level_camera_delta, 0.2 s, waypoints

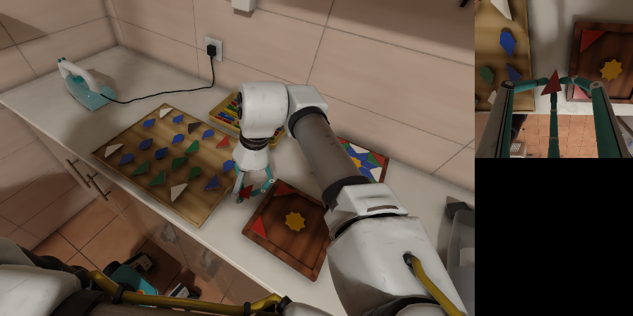R 50 526 319, 0 100 0, 48 0 -88, 26, tips 0 -19 199, 17 10 200, -18 10 199. Base. Camera 598, 4 76 64, 100 -5 0

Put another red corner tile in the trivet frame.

R548501453500511499485t500506498i494495498m506496498 B500500500
